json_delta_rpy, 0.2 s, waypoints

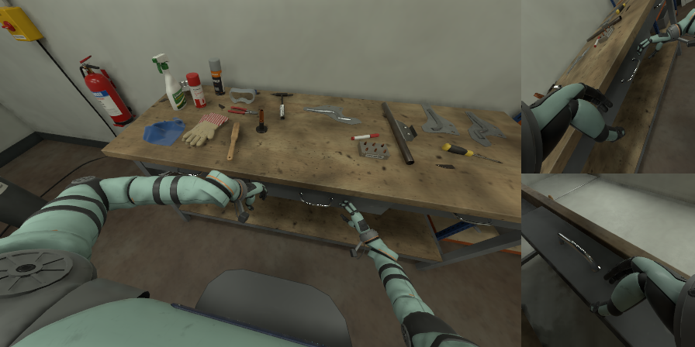R 501 -245 26, 71 46 -53, 44 29 85, 47, tips 12 10 104, 18 68 106, 3 71 106. L 375 93 191, 0 -9 -100, -87 50 -4, 40, tips 13 -13 104, 18 -66 105, 4 -66 105. Base. Head 12 48. Camera 93 17 703, 61 14 -78, 21 -98 -1

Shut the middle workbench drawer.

{"right": {"position": {"x": 18.5, "y": 1.0, "z": 0.1}, "rotation": {"roll": -0.2, "pitch": 0.3, "yaw": -0.2}, "grip": 0.60, "thumb": {"thumb_x": 0.0, "thumb_y": -0.1, "thumb_z": 0.0}, "index": {"index_x": 0.0, "index_y": -0.1, "index_z": 0.0}, "middle": {"middle_x": -1.1, "middle_y": 2.2, "middle_z": 0.0}}, "left": {"position": {"x": 0.1, "y": -0.1, "z": -0.1}, "thumb": {"thumb_x": 0.1, "thumb_y": 0.1, "thumb_z": 0.0}, "index": {"index_x": 0.0, "index_y": -0.1, "index_z": 0.0}, "middle": {"middle_x": 0.0, "middle_y": -0.1, "middle_z": 0.0}}, "head": {"pan": 0.1, "tilt": -0.1}}
